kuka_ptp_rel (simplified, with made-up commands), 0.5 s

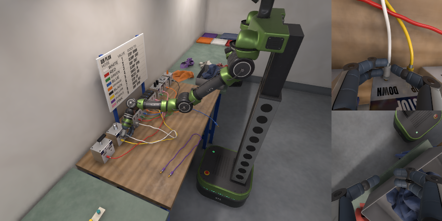R joints 68 6 114 -38 -100 -141, 154 -622 103, -14 10 -98, 57 82 0, 27, tips 0 -22 129, 12 21 131, -12 21 130. L joints 15 40 49 -47 -77 -100, 677 480 37, 1 14 -99, 3 99 14, 8, tips 0 16 130, 12 -6 132, -12 -13 130. Torso joints 633. Base. Camera 49 1179 969, 34 -71 -62, -91 -41 -3

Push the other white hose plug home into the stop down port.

R: PTP_REL {A1 -0.35, A2 0.10, A3 -0.20, A4 -0.25, A5 -0.11, A6 0.22}
R: GRIP(27.3)
L: PTP_REL {A1 -0.29, A2 3.30, A3 -6.05, A4 -0.58, A5 1.57, A6 2.19}
L: GRIP(0.0)
L: SET_thumb({thumb_x 0.0, thumb_y -13.8, thumb_z -8.8})
L: SET_index({index_x 0.0, index_y 7.2, index_z -7.4})
L: SET_middle({middle_x 0.0, middle_y 9.6, middle_z -4.8})
SET_base({forward -0.3, left 0.0, turn_left 0.06})
